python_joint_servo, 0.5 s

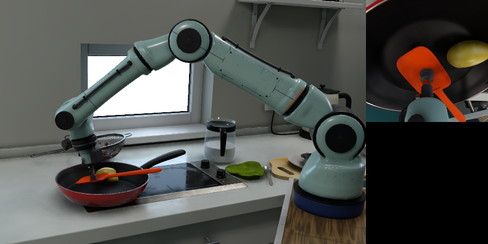R joints -7 57 7 74 -6 64 24, 889 -9 42, -24 -4 -97, -14 -99 8, 0. Camera 318 1025 497, 29 -93 -23, -95 -30 5
arm.servo_j([-0.123, 0.988, 0.117, 1.296, -0.104, 1.111, 0.411])
arm.gripper.move(0.000)

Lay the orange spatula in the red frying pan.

arm.servo_j([-0.123, 1.025, 0.115, 1.287, -0.107, 1.085, 0.412])
arm.gripper.move(0.040)
